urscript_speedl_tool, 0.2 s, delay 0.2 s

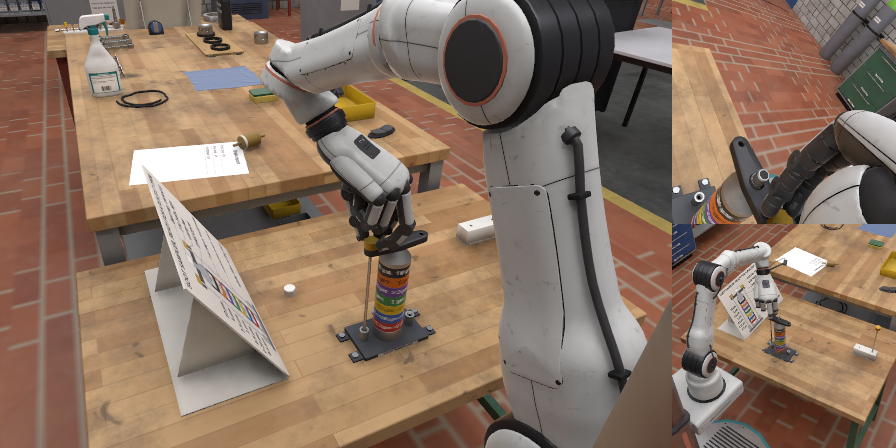R 75 471 692, 0 100 1, 91 1 -42, 10, tips 22 50 176, 34 74 177, 9 88 178, -15 61 79, -31 59 72. Base. Camera 725, 2 55 84, 100 -3 0

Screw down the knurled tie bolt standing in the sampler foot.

speedl(in_tool([-0.003, 0.005, 0.000, 0.02, 0.00, 0.71]), a=5)
rq_move(255)
set_thumb([0.000, 0.000, 0.000])
set_index([0.000, 0.000, 0.000])
set_middle([0.000, 0.000, 0.000])
set_ring([0.000, 0.000, 0.000])
set_little([0.000, 0.000, 0.000])
set_base([0.000, 0.000, 0.00])
